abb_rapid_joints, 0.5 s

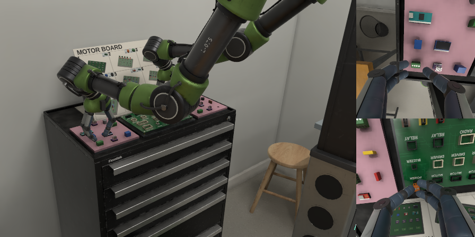R joints -16 39 48 -35 -102 -68, 653 -112 54, 0 3 -100, 15 99 3, 3, tips 0 -10 144, 12 12 147, -12 7 146. L joints 14 21 77 38 -110 78, 575 283 58, 0 2 -100, -13 -99 -2, 28, tips 0 23 145, 12 -22 147, -12 -22 147. Torso joints 827. Base. Camera -286 844 593, 61 -67 -43, -73 -68 3
T_ROB_R: MoveAbsJ [-16.4,38.6,47.9,-34.8,-102.0,-68.0], vmax, fine, tool0;
T_ROB_R: g_MoveTo 2.5;
T_ROB_R: Set_thumb [0.0,-10.2,144.3];
T_ROB_R: Set_index [11.5,11.6,146.7];
T_ROB_R: Set_middle [-11.5,7.3,145.7];
T_ROB_L: MoveAbsJ [14.1,21.3,76.8,38.0,-109.7,77.7], vmax, fine, tool0;
T_ROB_L: g_MoveTo 28.2;
T_ROB_L: Set_thumb [0.0,23.2,145.5];
T_ROB_L: Set_index [11.5,-22.1,147.1];
T_ROB_L: Set_middle [-11.5,-22.1,147.1];
Set_torso [827.3];
Set_base [0.0,0.0,0.0];

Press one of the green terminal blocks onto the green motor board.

T_ROB_R: MoveAbsJ [-14.8,38.5,48.6,-30.5,-103.6,-64.4], vmax, fine, tool0;
T_ROB_R: g_MoveTo 0.0;
T_ROB_R: Set_thumb [0.0,-1.4,140.6];
T_ROB_R: Set_index [11.5,-0.3,141.7];
T_ROB_R: Set_middle [-11.5,5.1,145.0];
T_ROB_L: MoveAbsJ [14.0,21.2,75.4,37.7,-108.4,76.8], vmax, fine, tool0;
T_ROB_L: g_MoveTo 27.7;
T_ROB_L: Set_thumb [0.0,22.7,145.6];
T_ROB_L: Set_index [11.5,-22.4,146.8];
T_ROB_L: Set_middle [-11.5,-22.4,146.8];
Set_base [0.2,-0.2,0.0];
